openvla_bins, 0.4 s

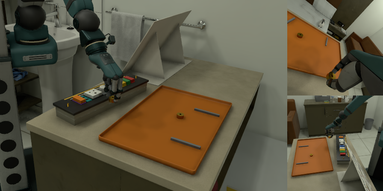R -96 4 881, -4 90 44, 63 36 -69, 8, tips 15 30 124, 16 63 125, 6 44 63. Base. Camera 475, 6 -90 -43

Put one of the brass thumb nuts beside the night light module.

85 125 126 125 140 135 0 128 128 128 128 128 128 128 128 128 128 128 128
